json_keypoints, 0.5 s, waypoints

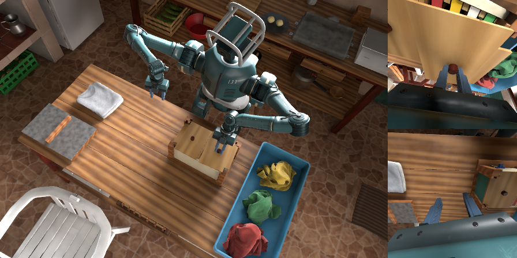R 316 -262 321, 8 2 -100, -25 97 0, 50. L 392 151 231, 45 4 -89, -8 100 0, 21. Base. Camera 1020 252 1548, -45 -18 -88, -47 88 6
{"right": {"points": [306.8, -265.0, 440.9, 325.2, -296.0, 321.2, 307.5, -228.4, 321.4]}, "left": {"points": [337.8, 146.8, 337.9, 390.1, 171.6, 230.9, 393.2, 130.8, 230.8]}, "base": [0.0, 0.0, 0.000]}

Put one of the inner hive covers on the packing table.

{"right": {"points": [306.7, -265.0, 440.9, 325.2, -296.0, 321.3, 307.4, -228.5, 321.4]}, "left": {"points": [445.0, 147.2, 349.0, 481.6, 188.4, 241.9, 494.0, 172.4, 241.9]}, "base": [0.0, -0.2, 0.000]}
